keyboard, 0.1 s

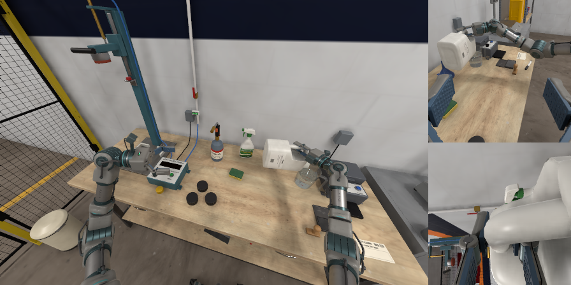R 470 536 622, -47 7 88, 2 100 -6, 23. L -151 376 362, 100 9 5, 4 4 -100, 96. Base. Camera 1720, 0 63 77, 100 0 0

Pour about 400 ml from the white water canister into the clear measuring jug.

R> a2 l1 x23
